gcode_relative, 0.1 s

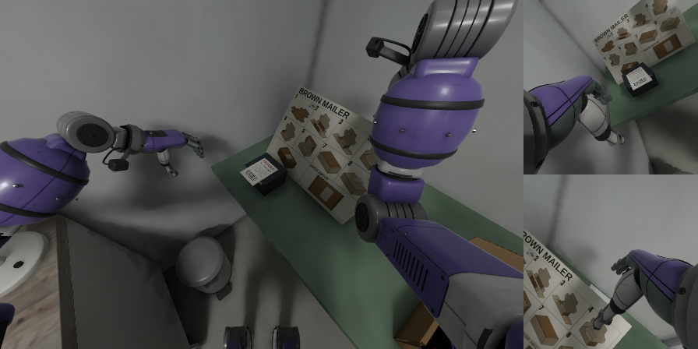R 531 -308 1148, 18 -10 -98, 76 -61 21, 96, tips 15 -12 123, 21 106 124, 4 106 126, -13 107 122. L 486 218 996, 12 -12 -99, -70 70 -17, 73, tips 15 -3 124, 21 -91 125, 4 -91 125, -12 -91 122. Base. Head 0 51. Camera 134 0 1371, 63 0 -77, 0 -100 0

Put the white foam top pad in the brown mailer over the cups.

T1 G91 G1 X-3.2 Y-18.8 Z9.4 A0.1 B-0.2 C-0.7 S96.0
T2 G91 G1 X0.0 Y0.0 Z0.0 A0.0 B0.0 C0.0 S73.2
